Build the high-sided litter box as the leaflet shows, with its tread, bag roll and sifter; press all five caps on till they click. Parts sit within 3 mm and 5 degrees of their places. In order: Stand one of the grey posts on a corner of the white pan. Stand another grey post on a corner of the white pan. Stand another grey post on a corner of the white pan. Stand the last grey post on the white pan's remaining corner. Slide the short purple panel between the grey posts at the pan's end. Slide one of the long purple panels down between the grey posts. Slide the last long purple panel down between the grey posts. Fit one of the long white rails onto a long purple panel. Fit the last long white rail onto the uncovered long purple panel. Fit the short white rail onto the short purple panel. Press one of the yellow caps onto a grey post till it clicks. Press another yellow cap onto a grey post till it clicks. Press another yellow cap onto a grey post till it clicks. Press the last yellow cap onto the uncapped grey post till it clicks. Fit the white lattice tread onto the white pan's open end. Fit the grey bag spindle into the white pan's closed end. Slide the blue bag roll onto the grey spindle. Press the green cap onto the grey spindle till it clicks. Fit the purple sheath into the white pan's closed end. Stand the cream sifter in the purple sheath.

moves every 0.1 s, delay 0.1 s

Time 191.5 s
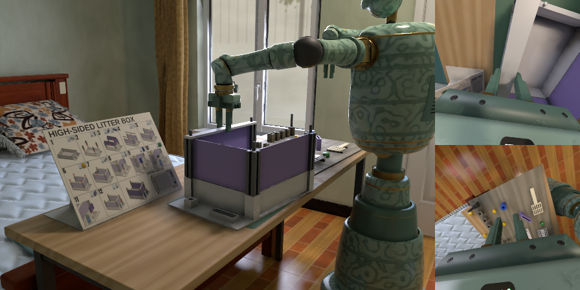C513 R644531774500600499564499423024e717482770 L506565595500600500576500435029e568497559

hold
hold
hold
hold
hold
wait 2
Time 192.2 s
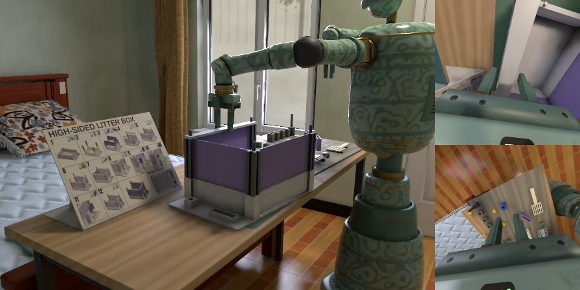C513 R644531774500600499564499423024e717482770 L506565595500600500576500435046e567497559

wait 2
L501488500
L501476501
L502467503
L503464506
L508469515
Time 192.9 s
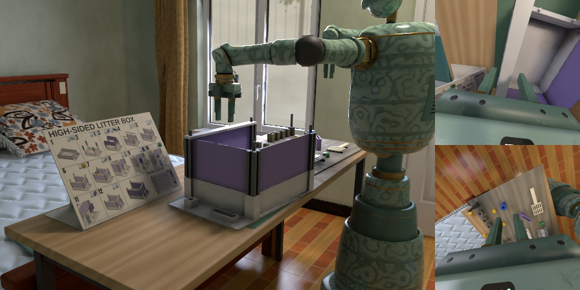C513 R644531774500600499564499423024e717482770 L507554596500600500576500435046e568496558

L514479524
L518489532
L521496536
L523500539
L523501541500499500500
